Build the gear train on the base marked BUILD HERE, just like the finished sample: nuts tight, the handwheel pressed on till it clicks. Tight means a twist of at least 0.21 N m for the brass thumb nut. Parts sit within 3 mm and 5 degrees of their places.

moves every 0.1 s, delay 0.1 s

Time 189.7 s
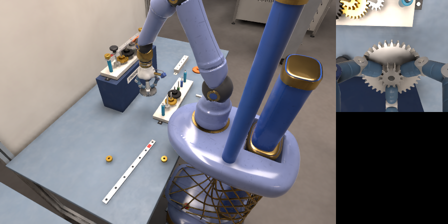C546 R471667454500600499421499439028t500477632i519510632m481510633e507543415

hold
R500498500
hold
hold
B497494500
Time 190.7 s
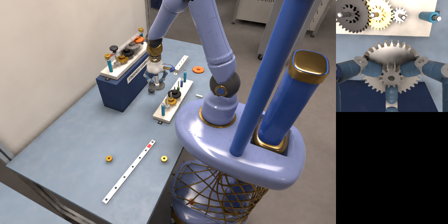C546 R482665464500600499421499438028t500477632i519510632m481510633e517542421

B490477500
R499499499 B494487500
hold
hold
hold
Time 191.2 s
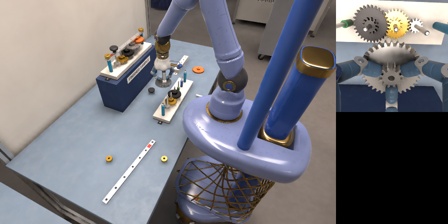C546 R489665469500600499421499438028t500477632i519510632m481510633e526542428

hold
hold
hold
hold
R502498501
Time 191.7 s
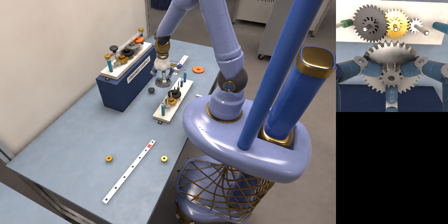C546 R489665469500600499421499438028t500477632i519510632m481510633e526542428

R508499506i488492491
R515499513
R526499523500499500500
R536500530
R539504532500499500500
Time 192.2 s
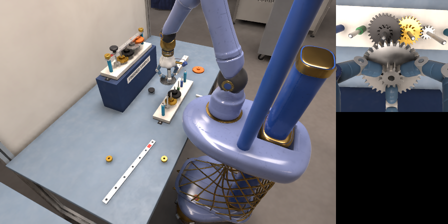C546 R498666477500600499422499437028t500477632i519510632m481510633e528542431

R536507529
R524510520501499499500
R513511510
R505508503
R501502501
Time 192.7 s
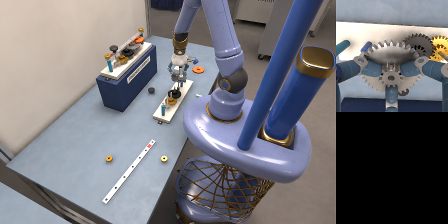C546 R511671488500600499423500436028t500477632i519510632m481510633e530545440

hold
hold
R500505499
R500513499501500499500
R500513500
R500509500
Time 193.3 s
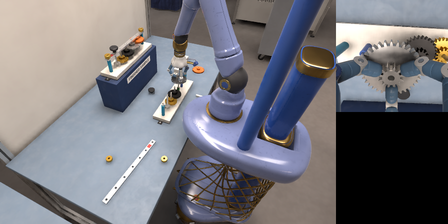C546 R511675488501600500423501436028t500477632i519510632m481510633e528546442

R501504499
hold
hold
hold
R499507500
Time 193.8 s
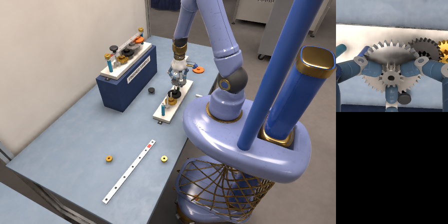C546 R511678488501600500423501436028t500477632i519510632m481510633e527548444

R499515500
R500517500
R500515500500501500500
R500512500
R500508500
